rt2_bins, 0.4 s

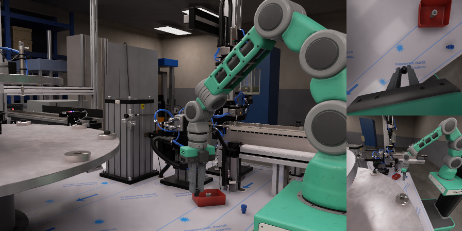R 485 -96 836, 1 0 -100, -45 -89 0, 21. Camera -23 734 1169, 59 -80 -9, -81 -59 1

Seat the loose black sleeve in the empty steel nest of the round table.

0 131 187 177 128 128 159 255
